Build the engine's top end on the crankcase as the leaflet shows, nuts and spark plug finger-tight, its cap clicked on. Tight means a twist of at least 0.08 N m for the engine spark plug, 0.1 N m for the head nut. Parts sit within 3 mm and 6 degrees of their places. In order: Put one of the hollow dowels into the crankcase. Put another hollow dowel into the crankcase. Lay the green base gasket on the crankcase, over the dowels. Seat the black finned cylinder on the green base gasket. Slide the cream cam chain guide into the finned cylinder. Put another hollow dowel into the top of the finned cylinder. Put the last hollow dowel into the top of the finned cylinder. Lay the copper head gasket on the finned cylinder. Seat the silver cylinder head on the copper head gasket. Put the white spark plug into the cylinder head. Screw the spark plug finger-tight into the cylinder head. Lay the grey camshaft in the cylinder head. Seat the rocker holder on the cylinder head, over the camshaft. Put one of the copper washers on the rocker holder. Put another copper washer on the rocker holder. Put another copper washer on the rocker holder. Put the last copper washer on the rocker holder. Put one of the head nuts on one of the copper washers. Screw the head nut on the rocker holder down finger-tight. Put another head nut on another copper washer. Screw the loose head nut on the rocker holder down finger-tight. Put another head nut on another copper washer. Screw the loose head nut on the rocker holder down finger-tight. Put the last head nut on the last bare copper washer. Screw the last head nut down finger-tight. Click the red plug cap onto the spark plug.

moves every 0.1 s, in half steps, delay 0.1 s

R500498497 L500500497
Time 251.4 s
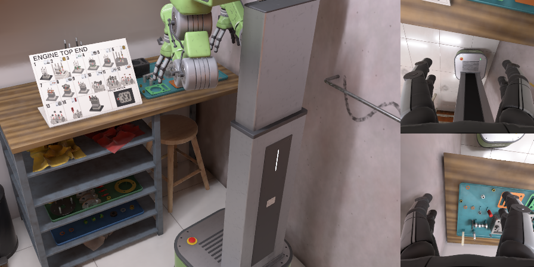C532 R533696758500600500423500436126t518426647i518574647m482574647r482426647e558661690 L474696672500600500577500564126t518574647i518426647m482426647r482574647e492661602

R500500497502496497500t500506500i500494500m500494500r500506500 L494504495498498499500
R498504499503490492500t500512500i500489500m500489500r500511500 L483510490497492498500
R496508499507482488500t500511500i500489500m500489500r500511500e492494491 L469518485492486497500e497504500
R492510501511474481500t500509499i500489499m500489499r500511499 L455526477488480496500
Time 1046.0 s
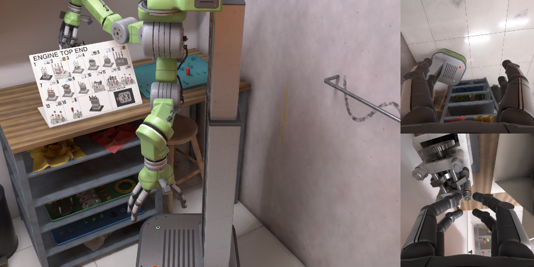C532 R350685726469593482551500414020t518483647i518518646m482518646r482483646e425655692 L474712486500600500408500460126t518574647i518426647m482426647r482574647e476664561

R510498490512386494500
R512498490514386496500
R512498494512412498500
R508496496506456498500
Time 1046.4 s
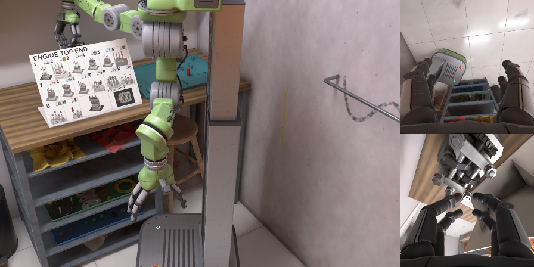C532 R353686724494596472598500481020t518483647i518518646m482518646r482483646e416644696 L474712486500600500408500460126t518574647i518426647m482426647r482574647e476664561

hold
hold
R502498498
Rt500505500i500496500m500495500r500504500
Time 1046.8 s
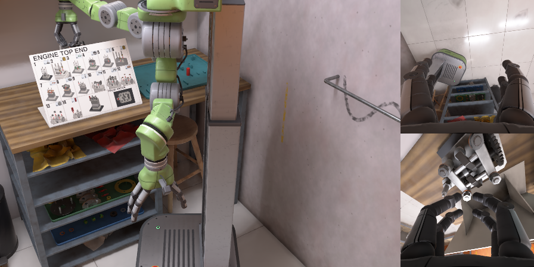C532 R354685724500597474600500501020t518483647i518518646m482518646r482483646e414642696 L475712486500600500408500460126t518574647i518426647m482426647r482574647e476664561

hold
Rt500505500r500504500
Rt500505500i500496500m500495500r500504500
Rt500500499i500496500m500495500r500504500
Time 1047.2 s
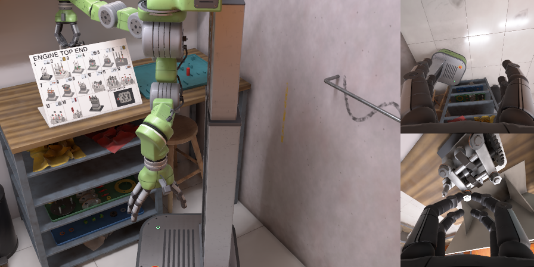C532 R353686724500597474600500500012t518487647i518515646m482513646r482486646e414642696 L474712486500600500408500460126t518574647i518426647m482426647r482574647e476664561

Rt500500499i500501500r500504500
Ri500501500m500495500r500505500
Rm500495500
Rt500500501r500505500
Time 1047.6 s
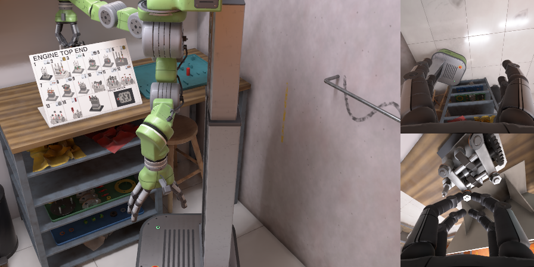C532 R353686724500597474600500500012t518486646i518515647m482509647r482491646e414642696 L475712486500600500408500460126t518574647i518426647m482426647r482574647e476664561

Rt500505498i500493497m500493497r500507497
R502498498498522502500t500516493i500477489m500478487r500522488
R496498500492564502500t500526485i500464478m500466475r500534475
R494496504490594502500t500527483i500462475m500463471r500537472
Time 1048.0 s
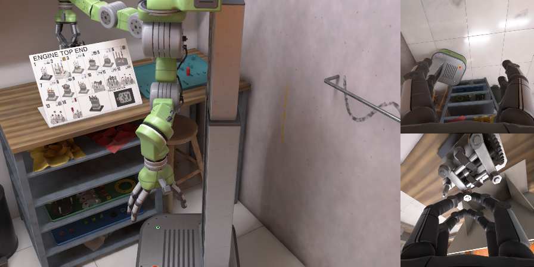C532 R353686724498596473600500494009t518488646i518513646m482505646r482494646e415642695 L474712486500600500408500460126t518574647i518426647m482426647r482574647e476664561

R494496506488604504500t500527483i500462475m500463472
R496496506490606508500t500527484i500464477
R498496506494606508500m500464473
R500496506496602508500
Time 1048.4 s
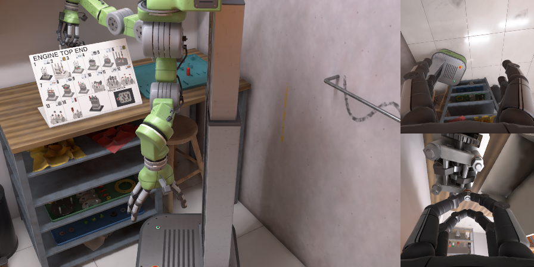C532 R351685725476594475571500429005t518490645i518511645m482504645r482495645e423650694 L474712486500600500408500460126t518574647i518426647m482426647r482574647e476664561

R502498504498594506500
R502498504500588504500
R502498504500584502500
R502498504500582500500
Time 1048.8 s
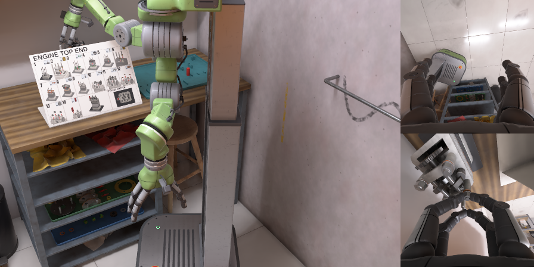C532 R350685728461592497508500400005t518490645i518511645m482504645r482495645e430658686 L474712486500600500408500460126t518574647i518426647m482426647r482574647e476664561

R504498504500580498500
R504498504500588496500
R506500504498600494500
R506500504494604492500
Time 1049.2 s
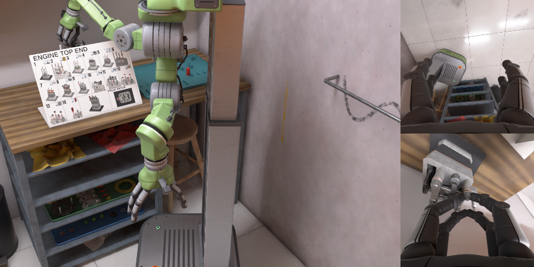C532 R350685730467593519449499414005t518490645i518511645m482504645r482495645e430660680 L474712486500600500408500460126t518574647i518426647m482426647r482574647e476664561

R508500504492600492500
R508500504492594494500
R510500502490590496500
R510500502490586498500
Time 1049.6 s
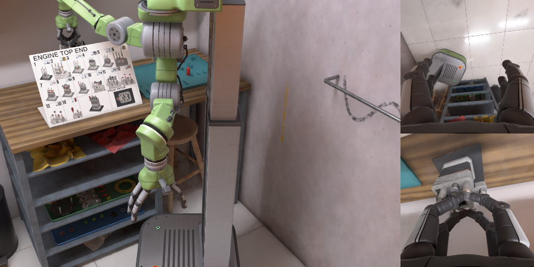C532 R352685732491595530404500471006t518489646i518511645m482504645r482495645e423651679 L474712486500600500408500460126t518574647i518426647m482426647r482574647e476664561

R510500500490584500500
R512500498490584502500
R512500498490586504500
R512500496490594506500e484464522
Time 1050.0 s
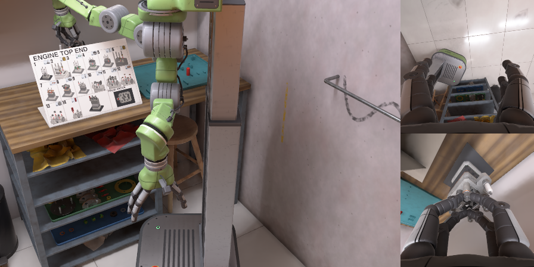C532 R355686732508597523405500532006t518489646i518511645m482504645r482495645e417640682 L475712486500600500408500460126t518574647i518426647m482426647r482574647e476664561

R512500492492602508500e488480522
R510500492494584506500e492490516
R506500496496544504500e496496508
hold
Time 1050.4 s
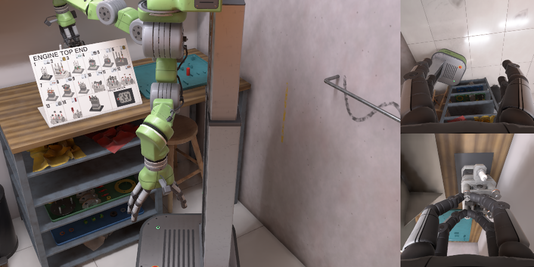C532 R357686730514599509446500584006t518489646i518511645m482504645r482495645e414634686 L475712486500600500408500460126t518574647i518426647m482426647r482574647e476664561

hold
Rt500521489i500471484m500471482r500529482
Rt500507497i500489496m500489495r500511495
Rt500499500i500500501m500501500r500499500
Rt500499500i500501500
Rt500499500i500502500m500501500r500499500
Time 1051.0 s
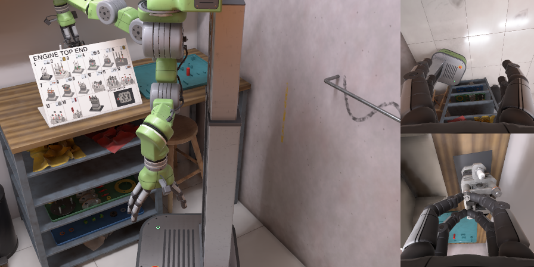C532 R357686730514599508450500587009t518487646i518512646m482505646r482494646e414634686 L474712486500600500408500460126t518574647i518426647m482426647r482574647e476664561

Rt500499499i500502499m500501499r500499499
R502498498t500496500i500504500m500505500r500495500
Rt500495500i500505500m500509500r500492500
Ri500504501m500509501r500492501
Rt500499501i500501501r500494501
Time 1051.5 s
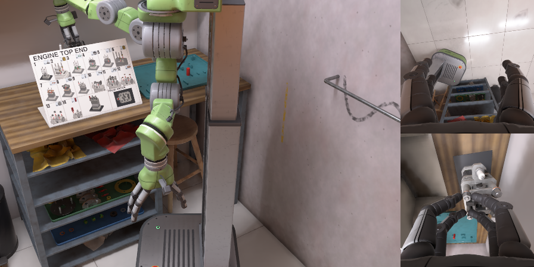C532 R357686730514599508450500587017t518483646i518516646m482510646r482489645e414635686 L474712486500600500408500460126t518574647i518426647m482426647r482574647e476664561

R502498500502492500500
R498496502504454496500t500501500
R494496504506412494500m500501500
R490498504510390494500r500499500
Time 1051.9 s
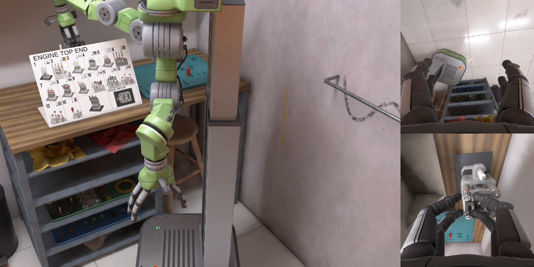C532 R357686731514598511439500579020t518482647i518518647m482516646r482483646e414636686 L474712486500600500408500460126t518574647i518426647m482426647r482574647e476664561

R490498502512386494500
R490496500514386496500
R490496498516386500500
R492498494516386502500
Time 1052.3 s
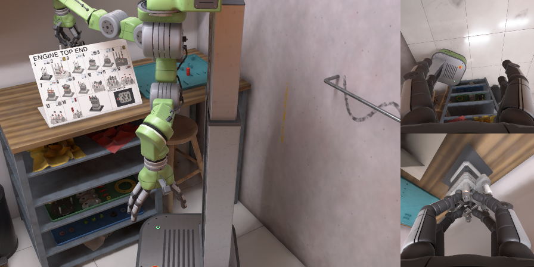C532 R354686732502597526400500509019t518482646i518517647m482517646r482483646e418648681 L474712486500600500408500460126t518574647i518426647m482426647r482574647e476664561

R494498492514386504500
R494498492510386506500
R496498492506386506500
R498498492504386506500
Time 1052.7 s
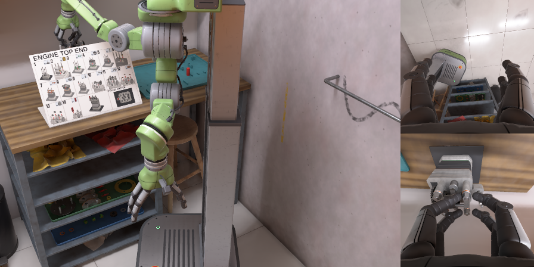C532 R351685730476593526426500432019t518482646i518517647m482517646r482482646e426661679 L475712485500600500408500460126t518574647i518426647m482426647r482574647e476664561

R498498490502384504500
R500498490500384502500
R502498490500386498500
R504498490502386496500
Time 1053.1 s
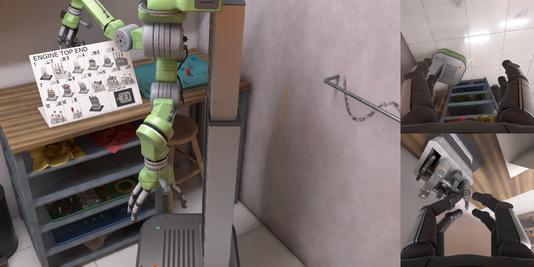C532 R350685728461592500501500400019t518482646i518517647m482517646r482482646e429661686 L475712486500600500408500460126t518574647i518426647m482426647r482574647e476664561

R506498490504386494500
R508498490506386492500
R510498490510386492500
R512498490512386494500e458434509 Le500502500
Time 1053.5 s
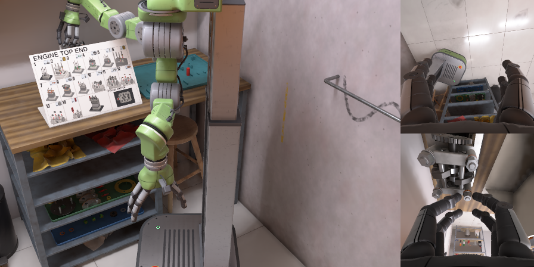C532 R351686725478594475575500434019t518482646i518517647m482517646r482482646e422650694 L474712486500600500408500460126t518574647i518426647m482426647r482574647e476664561

R512498492514396496500
R510496496510434500500
R506500496504474500500
hold
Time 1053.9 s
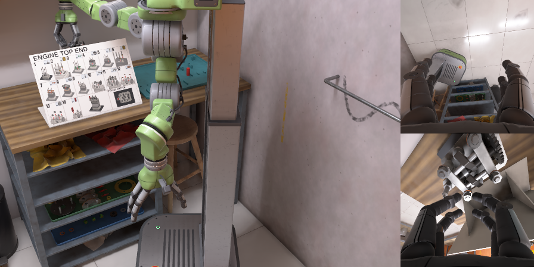C532 R353686724499596474600500496019t518482646i518517647m482517646r482482646e415641695 L474712486500600500408500460126t518574647i518426647m482426647r482574647e476665561

hold
Rt500502500i500497500m500498500r500502500
Rt500504500i500495500m500496500r500504500
Ri500495500r500504500
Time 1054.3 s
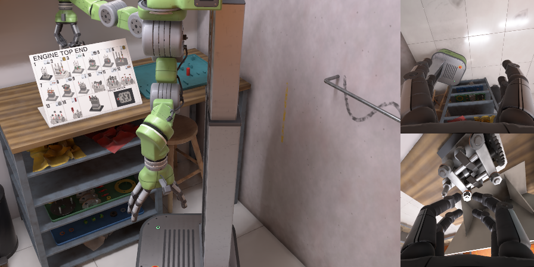C532 R353686724500597474600500501018t518483646i518517647m482517646r482483646e414640695 L475712486500600500408500460126t518574647i518426647m482426647r482574647e476665561

Rt500504500i500494499m500496500r500505500
Rt500504500i500500499m500496500r500505500
Rt500504500m500496500
Rt500499500m500496500r500505500
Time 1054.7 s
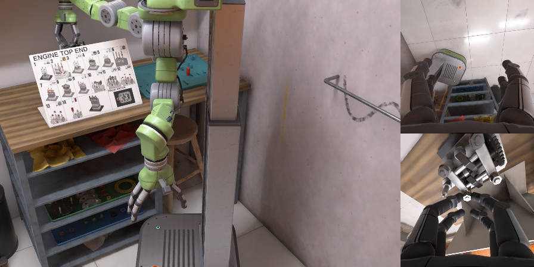C532 R353686724500597474600500500011t518487647i518514647m482512646r482488646e414640695 L475712486500600500408500460126t518574647i518426647m482426647r482574647e476665561

Rm500496500r500505500
Rm500496500r500505500
Rm500496500r500504500
R502498500500508500500t500505498i500493498m500494497r500507497
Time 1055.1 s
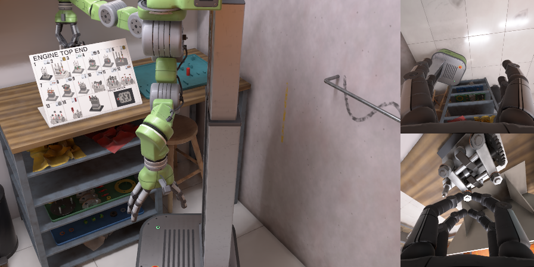C532 R353686724500597474600500501013t518486647i518515646m482508646r482493647e414640695 L474712486500600500408500460126t518574647i518426647m482426647r482574647e476665561

R498496500494544502500t500517493i500477490m500478488r500522487
R494496502490582504500t500527486i500464479m500465476r500535475
R494496504488602504500t500528483i500461474m500463472r500538471
R496496506488606506500t500527484m500463473
